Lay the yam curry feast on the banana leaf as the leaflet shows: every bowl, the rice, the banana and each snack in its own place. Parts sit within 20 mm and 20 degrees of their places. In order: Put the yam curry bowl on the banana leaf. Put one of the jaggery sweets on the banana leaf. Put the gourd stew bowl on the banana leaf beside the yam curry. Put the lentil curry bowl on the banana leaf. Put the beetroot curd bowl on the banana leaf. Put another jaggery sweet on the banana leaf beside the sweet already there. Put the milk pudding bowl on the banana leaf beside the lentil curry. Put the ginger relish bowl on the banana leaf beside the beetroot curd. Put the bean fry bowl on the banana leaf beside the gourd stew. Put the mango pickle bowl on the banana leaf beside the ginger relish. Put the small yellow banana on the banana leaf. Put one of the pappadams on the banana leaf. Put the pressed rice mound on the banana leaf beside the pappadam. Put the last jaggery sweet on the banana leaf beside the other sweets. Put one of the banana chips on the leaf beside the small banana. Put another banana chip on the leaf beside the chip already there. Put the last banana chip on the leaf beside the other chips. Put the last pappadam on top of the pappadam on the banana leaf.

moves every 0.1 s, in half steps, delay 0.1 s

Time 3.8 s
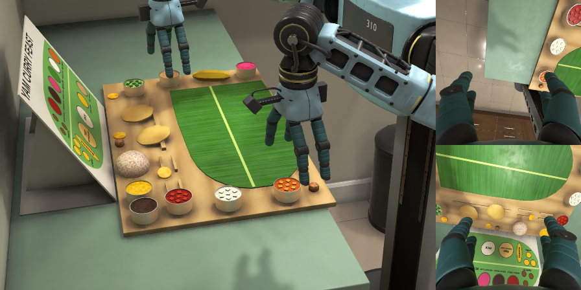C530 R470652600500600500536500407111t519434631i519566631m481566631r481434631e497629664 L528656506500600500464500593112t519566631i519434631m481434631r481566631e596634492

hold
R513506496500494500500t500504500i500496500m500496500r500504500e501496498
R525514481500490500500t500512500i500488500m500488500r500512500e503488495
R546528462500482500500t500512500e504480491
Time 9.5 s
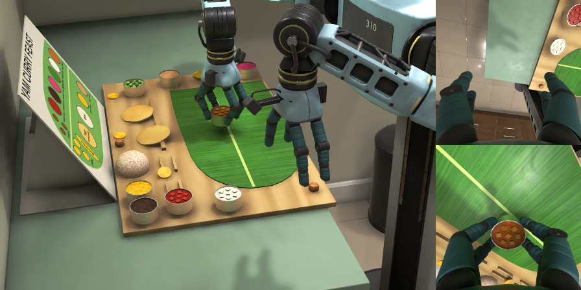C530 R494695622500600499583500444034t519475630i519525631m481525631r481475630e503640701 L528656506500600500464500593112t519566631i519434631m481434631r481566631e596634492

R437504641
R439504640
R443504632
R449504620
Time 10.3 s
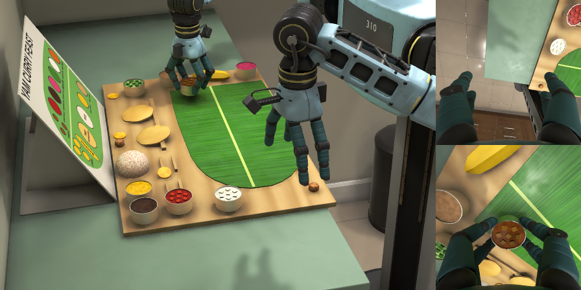C530 R476697661500600499583499444034t519475630i519525630m481525631r481475630e522642723 L528656506500600500464500593112t519566631i519434631m481434631r481566631e596634492

hold
hold
hold
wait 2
R501498498
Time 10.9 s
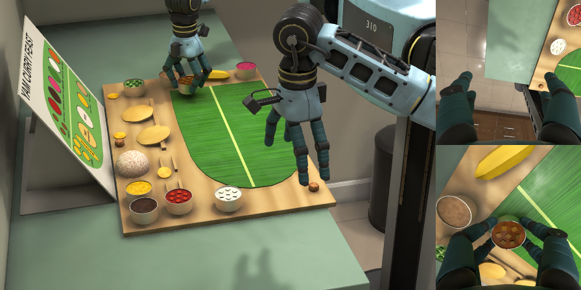C530 R476697662500600500583500444034t519475630i519525630m481525631r481475630e522642724 L528656506500600500464500593112t519566631i519434631m481434631r481566631e596634492

hold
hold
R503498499
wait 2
R503508499
R503516499
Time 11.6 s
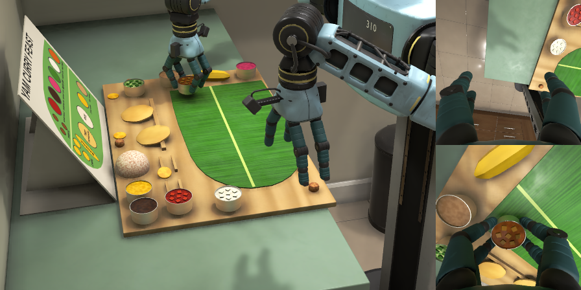C530 R476697662500600500583500444034t519475630i519525630m481525631r481475630e522642723 L528656506500600500464500593112t519566631i519434631m481434631r481566631e596634492

R503518499
R502512501t500504499i501492498m501491497r501508498
R502508501t500501500i500497500m500497500r500503500
R502502501t500499500i500501500m500501500r500499500
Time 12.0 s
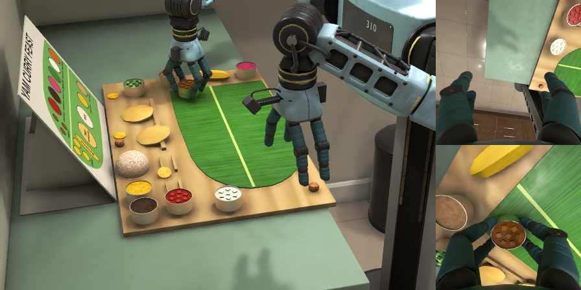C530 R476700662500600500583500444034t519475630i519525630m481525631r481474630e522643723 L528656506500600500464500593112t519566631i519434631m481434631r481566631e596634492

R502486501t500497500i500503500m500503500r500497500
R499468502t500495500i500505500m500505500r500495500
R486448511t500492500i500509500m500509500r500492500
R466440523500498500500t499499501i500501500m500501500r500499500
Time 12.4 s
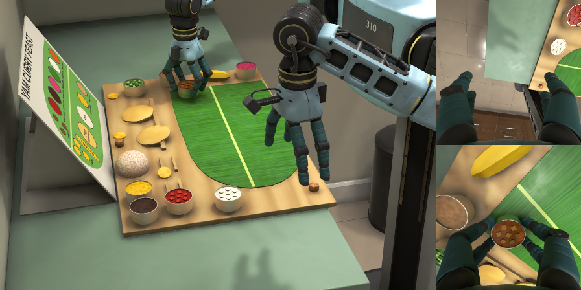C530 R476697662500600500583500444042t519471630i519529631m481529631r481470631e522642723 L528656506500600500464500593112t519566631i519434631m481434631r481566631e596634492

R431454544500488500500t499504500i500493499m500493499r500507499e488486488
R402476563500476500500t500510499i500485498m500485498r500514498e479490483
R381496577500464500500t500503500i500497500m500496500r500503500e469494473
R375502581500454500500t500502500i500498500m500498500r500502500e462494463
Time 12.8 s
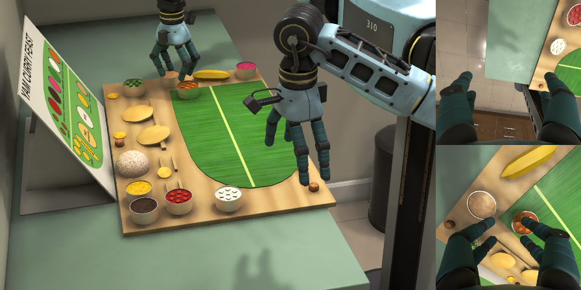C530 R463690670501600499587499451032t519474630i519523630m481523630r481476630e519640721 L528656506500600500464500593112t519566631i519434631m481434631r481566631e596634492

R381504577501448503500t500499501i500503501m500503501r500498501
R394502570503446504500t500500501r500499501
R417502555502452505500
R439502541503462504500
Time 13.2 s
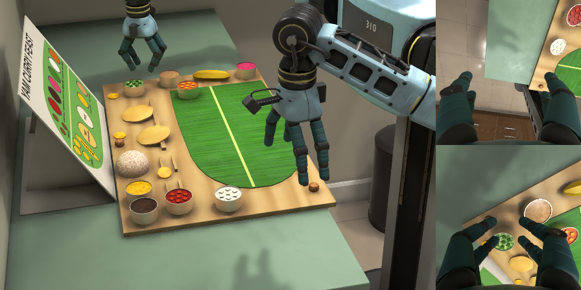C530 R443690682502600499598498480034t519474631i519525631m481525631r481475631e512640713 L528656506500600500464500593112t519566631i519434631m481434631r481566631e596634492

R466504523503476504500
R484506510
R496504503501496503500
hold
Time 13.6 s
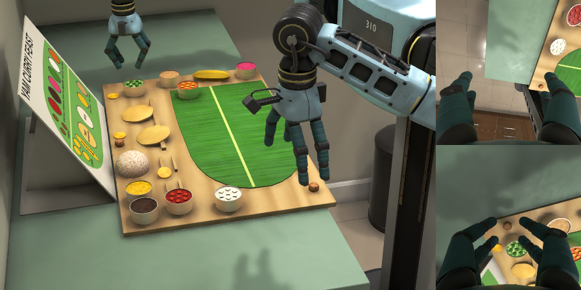C530 R437691686501600500600499493034t519474631i519525631m481525631r481474631e509640710 L528656506500600500464500593112t519566631i519434631m481434631r481566631e596634492

hold
hold
R504520502
R504538502
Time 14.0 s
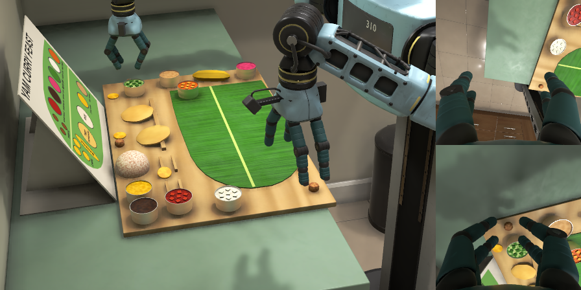C530 R436692687500600500600500493034t519474631i519525631m481525631r481474631e509640711 L528656506500600500464500593112t519566631i519434631m481434631r481566631e596634492

R505552503
R504552500
R504542500
R503528499t500507500i500495500m500494500r500506500
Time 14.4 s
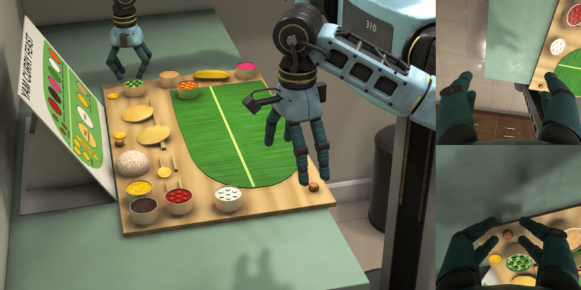C530 R437701687500600500600499493034t519474631i519525631m481525631r481474631e510643711 L528656506500600500464500593112t519566631i519434631m481434631r481566631e596634492

R502514501t500513500i500489500m500488500r500512500
R502506501t500513500i500489500r500512500
Rt500506500i500490500m500490500r500511500
Rt500504500i500496500m500501500r500501500
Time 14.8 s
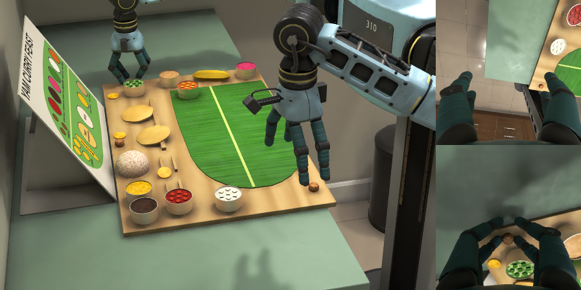C530 R437702687500600499600500493012t519487631i519515631m481516632r481481632e510643711 L528656506500600500464500593112t519566631i519434631m481434631r481566631e596634492

R504494502t500502499i500499500m500498499r500503499
R504480500t500505498i500496498m500493497r500508497
R504450497t500507497i500492496m500487495r500513495
R512426486t500508497i500489495m500485494r500515494
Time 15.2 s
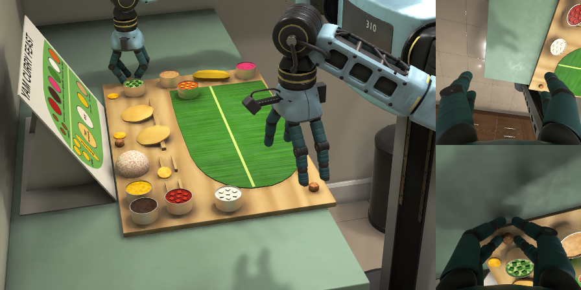C530 R437700687500600500600500493003t519491630i519510629m481516631r481482631e510643711 L528656506500600500464500593112t519566631i519434631m481434631r481566631e596634492

R535434448t500505498
R560460407i500495498e504484504
R577488377
R585502366
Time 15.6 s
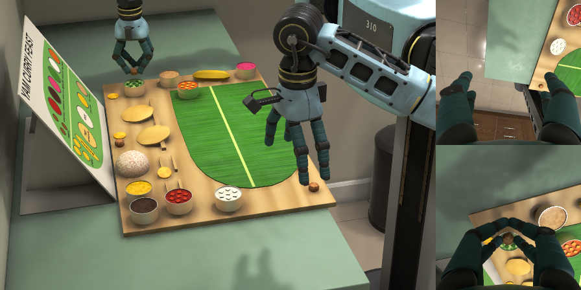C530 R445691674499600500600501493000t519494629i519507628m481516631r481483631e511640713 L528656506500600500464500593112t519566631i519434631m481434631r481566631e596634492

R586508362
R588508363
R588508363e472498462
R589510361e468496453
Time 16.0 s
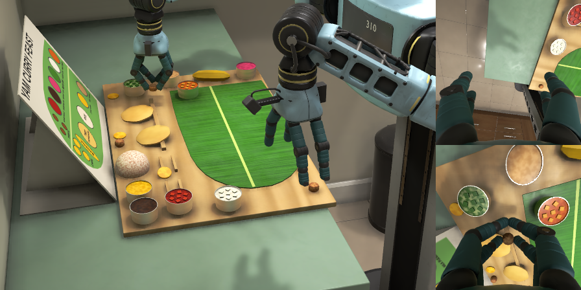C530 R459693651499600501600501493000t519494629i519507628m481516631r481483631e508640709 L528656506500600500464500593112t519566631i519434631m481434631r481566631e596634492

R589510361498500499500
R589510361
R588510363
R586508362e460498404
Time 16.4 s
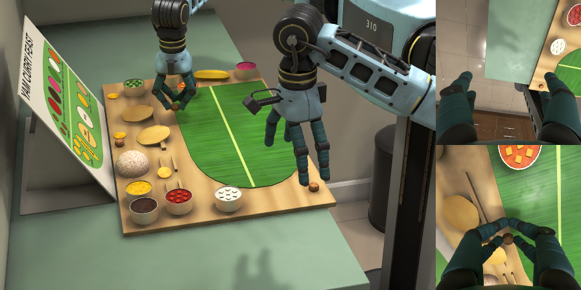C530 R474694627499600501600501493000t519494629i519507628m481516631r481483631e502640698 L528656506500600500464500593112t519566631i519434631m481434631r481566631e596634492

R586508362
R588508363
R588510363
R587510365
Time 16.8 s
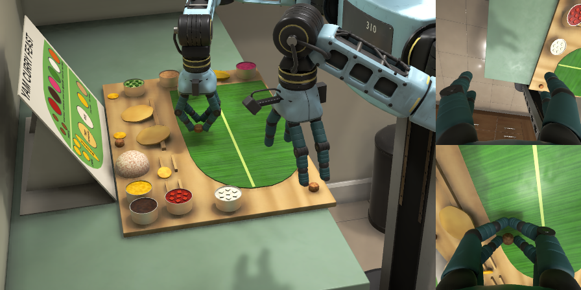C530 R488696603499600501600501493000t519494629i519507628m481516631r481483631e496640679 L528656506500600500464500593112t519566631i519434631m481434631r481566631e596635492

R581510373e496500377
R574508387
R559508413
R544508439
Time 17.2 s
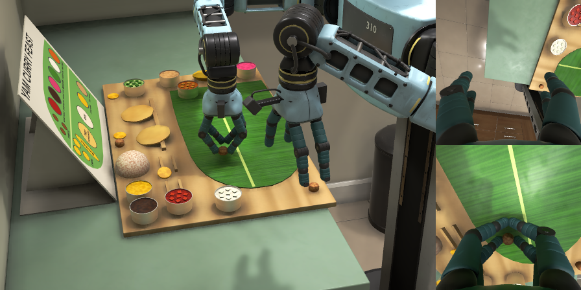C530 R500697583500600501600500493000t519494629i519507628m481516631r481483631e496640659 L528656505500600500464500593112t519566631i519434631m481434631r481566631e596635492

R526506466
hold
hold
hold
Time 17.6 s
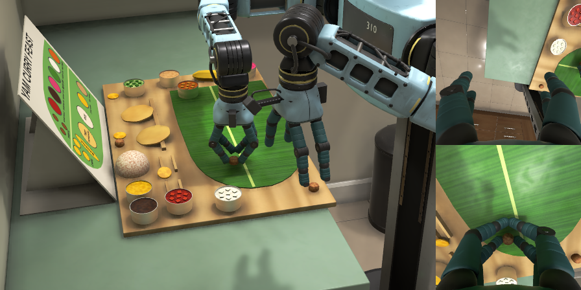C530 R504698578500600500600500493000t519494629i519507628m481516631r481483631e497641655 L528656506500600500464500593112t519566631i519434631m481434631r481566631e596635492

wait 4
R500500504
hold
hold
hold
R501508503
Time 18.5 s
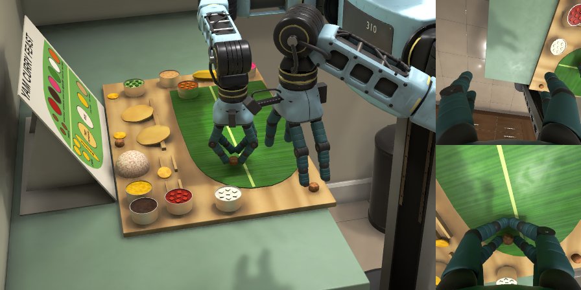C530 R503698578500600500600500493000t519494629i519507628m481516631r481483631e497641655 L528656506500600500464500593112t519566631i519434631m481434631r481566631e596635492

R498516504
R498518504
R499512502m500486495r500514495
R501506503t500497500i500501500m500491497r500509497
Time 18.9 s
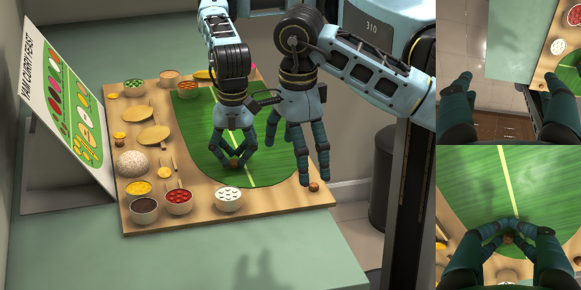C530 R503701579500600500600500493000t519494629i519507628m481516631r481483631e497642655 L528656506500600500464500593112t519566631i519434631m481434631r481566631e596635492

Rt500489502i500510502m500501499r500500499
R501488503t500484502i500516503m500507500r500494500
R500468500t500486502i500515503m500508500r500493500
R500440491m500508500r500493500
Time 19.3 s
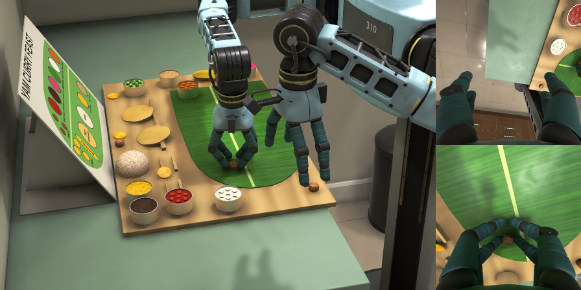C530 R503701579500600500600500493018t519482631i519516630m481519631r481480631e497642655 L528656506500600500464500593112t519566631i519434631m481434631r481566631e596635492

R498424477t500494500i500507501r500495500
R498440445498494499500t500485500i500516500m500514500r500486500
R494468417496488500500i500514500e525484423
R494494396493480501500
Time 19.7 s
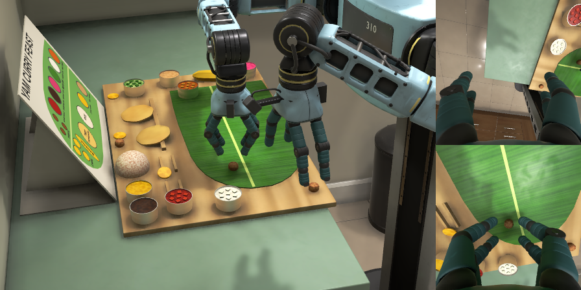C530 R502690573500600500600500495043t519469631i519529631m481530631r481470631e499638647 L528656506500600500464500593112t519566631i519434631m481434631r481566631e596635492

R490502390493476501500
R491506388490474502500
R491506393490474502500
R494506410490476502500
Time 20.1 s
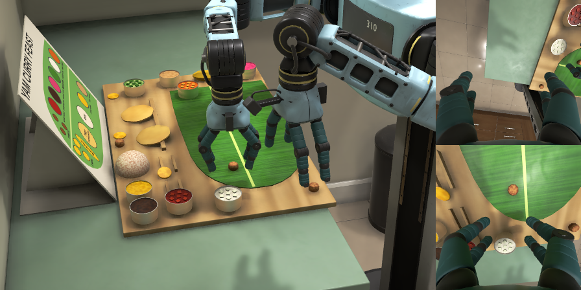C530 R501690553502600496600499509057t519463631i519536631m481536631r481463631e508638630 L528656506500600500464500593112t519566631i519434631m481434631r481566631e596634492

R494504430492482503500
R497502461493488501500
R499500484
hold
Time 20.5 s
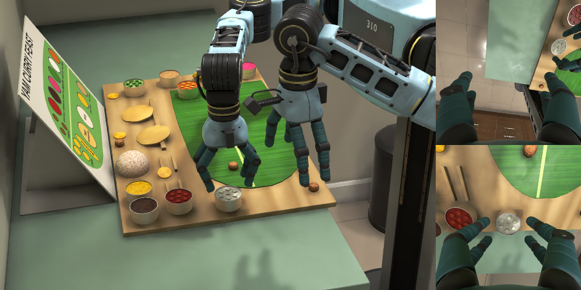C530 R500691542502600493598499519057t519463631i519536631m481537631r481463631e515639621 L528656505500600500464500593112t519566631i519434631m481434631r481566631e596634492

hold
R501498503499500502500
hold
R501502503
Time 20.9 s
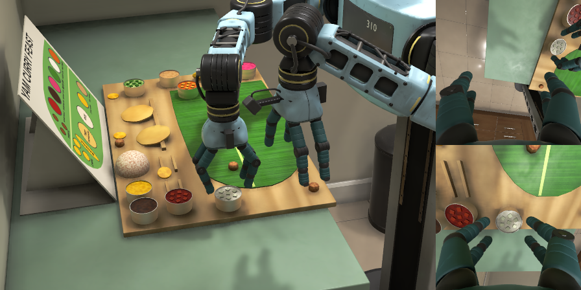C530 R499691541502600492598500520057t519463631i519536631m481537631r481463631e515639621 L528656506500600500464500593112t519566631i519434631m481434631r481566631e596634492

R503516504
R503530504
R503542504
R503542504
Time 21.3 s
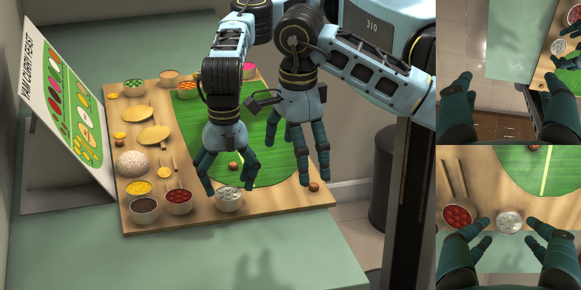C530 R500694541502600492598500520057t519463631i519536631m481537631r481463631e515641621 L528656506500600500464500593112t519566631i519434631m481434631r481566631e596634492

R503534504
R503524504t500506500i500494500m500494500r500506500
Rt500512500i500488500m500488500r500512500
Rt500512500i500488500m500488500r500512500 L500500504500502500500t500494500i500506500m500506500r500494500
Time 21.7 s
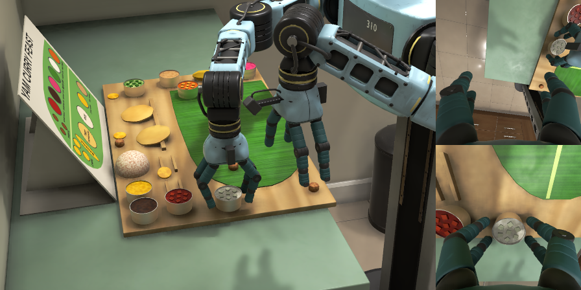C530 R500700541502600492598500520052t519466631i519534631m481535631r481465631e515644621 L528656506500600500464500593112t519566631i519434631m481434631r481566631e596634492

R501490503t500512500i500488500m500488500r500512500 L488504510497512501500t500488500i500512500m500512500r500488500
R501478507t500501499i500498499m500498499r500502499 L473512518496524503500t500488500i500512500m500512500r500488500e479488505
R497462528t500503498i500494498m500494498r500505498e477476524 L450522533494540504500t500489500i500511500m500511500r500489500e487488504
R490454555t500505498i500490497m500490497r500509497 L429530548493552505500t500489500i500511500m500511500r500489500e444494514
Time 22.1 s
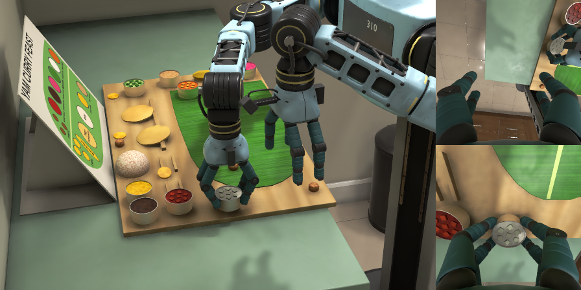C530 R500698541502600492598500520037t519474631i519527631m481527631r481473631e514643622 L525658507499600499472501596093t519554631i519445631m481445631r481555631e593633492

R482460598i500489497 L410538560493558505500t500489500i500511500m500511500r500489500e422502522
R475476635t500506498m500490497r500510497 L395546568493560505500t500489500i500511500m500511500r500489500
R470488659t500506499r500510498 L388550572494560508500t500496500i500511500m500511500r500489500
R468492667 L387550571493560510500t500497500i500505500m500505500r500495500
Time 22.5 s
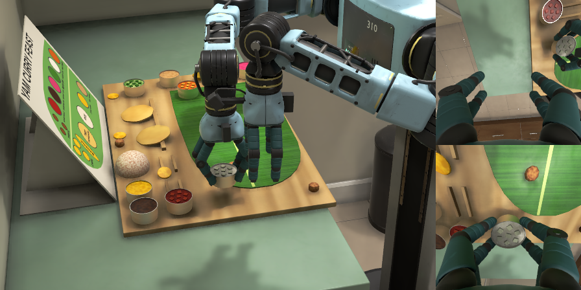C530 R496693558501600491598501520034t519475630i519525631m481525630r481475630e501640643 L510665516496600496505504600069t519541631i519457631m481457631r481543631e579633497

R471494666m500491498e461500655 L389550570495560511500t500496500i500503500m500503500r500497500
R473494667e479500659 L390550568495562511500t500497500i500503500m500503500r500497500
R471494666e495496654 L389550570496562512500t500494499i500509499m500509499r500491499
R470496668 L387552569497562514500t500499500i500503500m500503500r500497500
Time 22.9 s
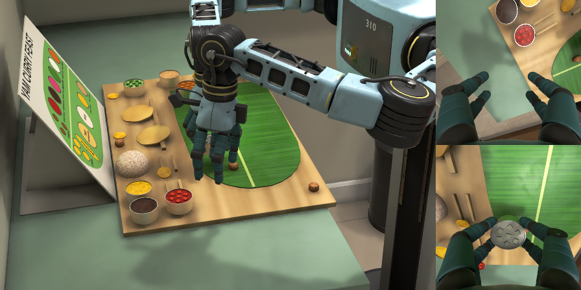C530 R491692586501600491598501520034t519475630i519525630m481525630r481475631e495640671 L490673528490599495540508591060t519538631i519462631m481462631r481538631e564635506

R469494666 L387550569497560514500t500494499i500508499m500508499r500492499
R471494666 L388550567500560513500t500501500i500497500m500497500r500503500
R471494666 L394548566500560513500
R473494663 L404544559500560513500
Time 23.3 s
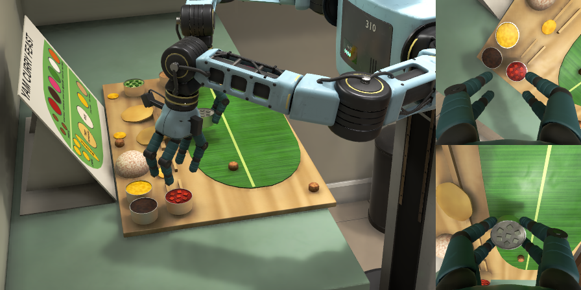C530 R485691615501600491598501520034t519475630i519525630m481525630r481475631e502641698 L470682540484599500569512571052t519535631i519466631m481466631r481534631e550639520

R474494650e566502609 L422536548500552513500
R477496632e565498590 L443526534501542512500
R483498601 L469516518501526507500
R489502572
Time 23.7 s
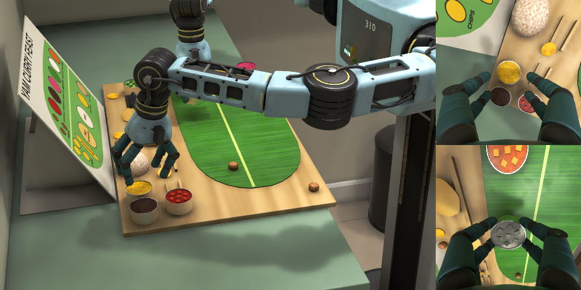C530 R480690640501600491598501520034t519475630i519525630m481525630r481475631e513641715 L456688548479598506586516548057t519537631i519463631m481463631r481537631e543641532

R496502540 L498502499501504503500
hold
hold
hold
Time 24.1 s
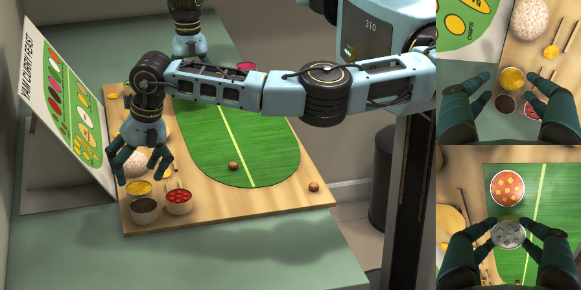C530 R479691647502600492598500520034t519475630i519525630m481525630r481475631e516641718 L455689549478597507588516545057t519537631i519463631m481463631r481537631e543642533

hold
hold
R503498499
R504498497 L507496499
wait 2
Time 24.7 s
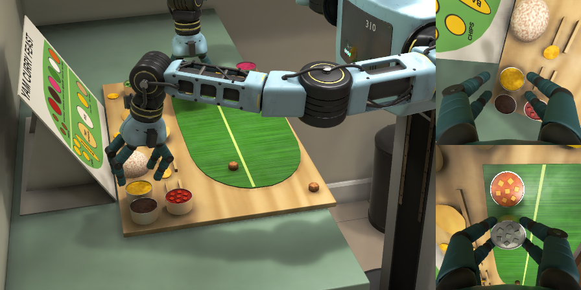C530 R479691647502600492598500520034t519475630i519525630m481525630r481475631e516641718 L455689549478597507588517545057t519537631i519463631m481463631r481537631e543642532

R504498497
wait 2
R503512499 L504518500
R503526499 L506536501
R504538500 L507550499
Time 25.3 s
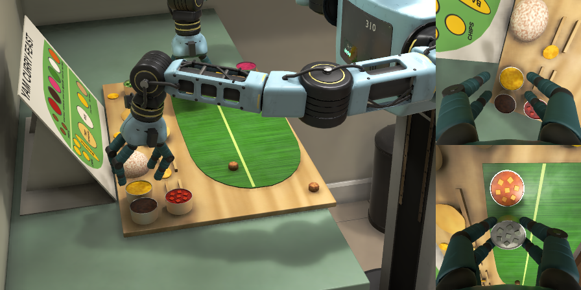C530 R479692647502600492598500520034t519475630i519525630m481525630r481475631e516642718 L456690549478597507588517545057t519537631i519463631m481463631r481537631e544643532

R503538499 L507552499
R504530497 L505540498
R503520499t499504499i501493498m501493498r501507498 L504528500t500494500i500506500m500506500r500494500
R503512499t500501500i500498500m500498500r500502500 L503514499t500488500i500512500m500512500r500488500
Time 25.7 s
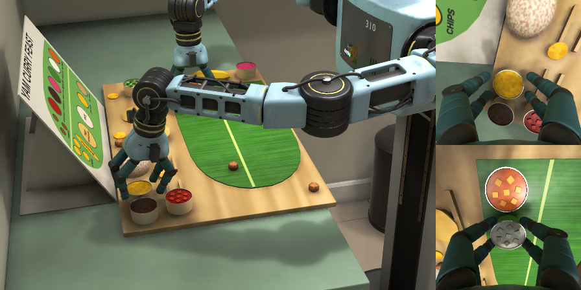C530 R479698647502600492598500520034t519475630i519525630m481525630r481475631e516643718 L456699549478597507588516545057t519537631i519463631m481463631r481537631e544647532

R504504500t500499500i500501500m500501500r500499500 L504508500t500488500i500512500m500512500r500488500
R503486499t500497500i500503500m500503500r500497500 Lt500488500i500512500m500512500r500488500
R504466500t500495500i500505500m500505500r500495500 Lt500500499i500502499m500502499r500498499
R511442510t500492500i500508500m500509500r500492500 L504488497t500498499i500507498m500506498r500495498
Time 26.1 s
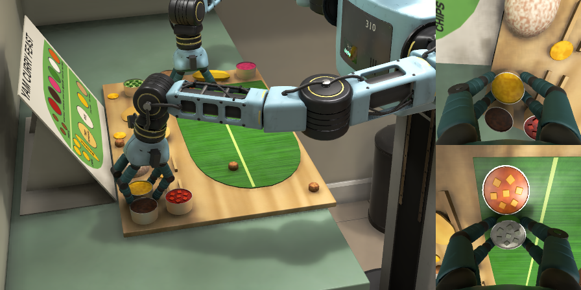C530 R479699647502600492598500520039t519472631i519528631m481527631r481472631e516643718 L456700549478597507588517545038t519526631i519472632m481473632r481527632e544647532

R523430525500502500500t500493500i500507500r500493500 L504474500t500496498i500511497m500510497r500491497
R546444556501512498500t500493500i500507500m500507500r500493500 L506446505
R568470583503526495500t499496500 L513426518t500496499i500506499m500505499r500493499
R583494602505542489500 L535434555500506500500i500507498m500506498r500493498
